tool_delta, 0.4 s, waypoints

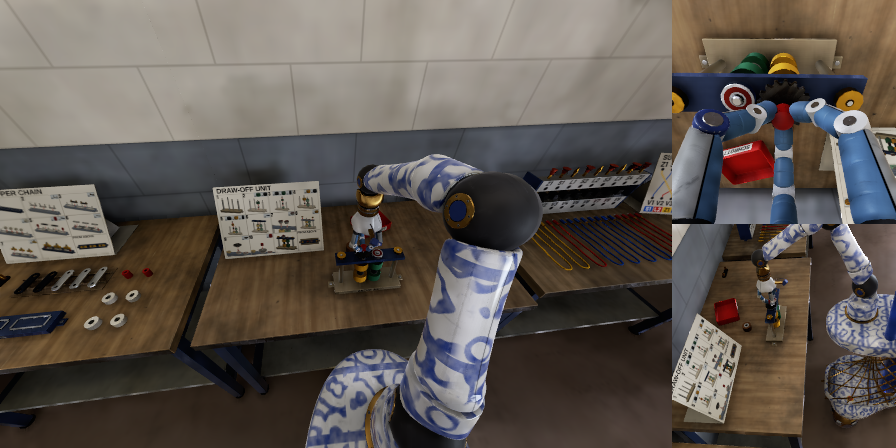R 90 553 488, 0 100 0, -92 0 39, 13, tips 0 -16 146, 12 7 145, -12 7 145. Base. Camera 1622, 0 68 73, 100 0 0

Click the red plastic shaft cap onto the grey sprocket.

R500500505500500500487t500518490i481485486m517489489 B500500500
